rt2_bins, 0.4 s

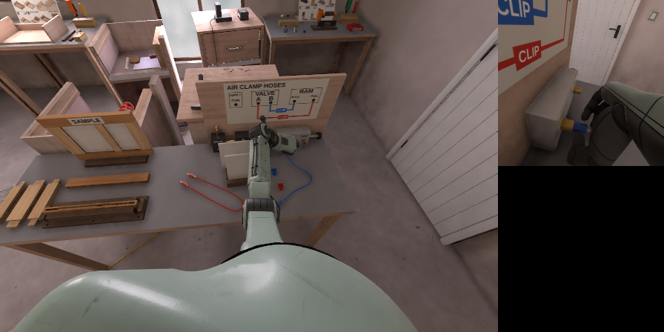R 780 200 842, 37 13 -92, 43 -90 4, 16, tips 22 32 128, 23 81 130, 8 53 87, -14 49 78. Base. Head 28 53. Camera 95 35 1601, 53 28 -80, 47 -88 0

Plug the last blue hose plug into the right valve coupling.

0 125 125 138 128 128 130 222 128 129 128 128 128 128 128 127 129 128 128 128 128 128 128 128 128
